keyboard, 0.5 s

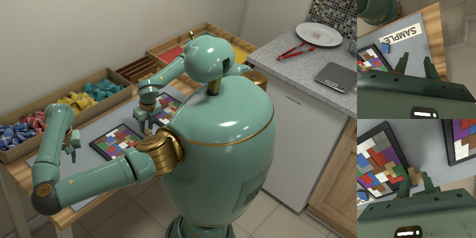R -37 1145 1207, 0 100 0, 78 0 62, 31. L -304 1054 924, 0 100 0, -96 0 -26, 41. Base. Camera 1215, 6 67 74, 100 -9 0

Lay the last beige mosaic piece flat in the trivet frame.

R> a25 f5 s72 q7 x2
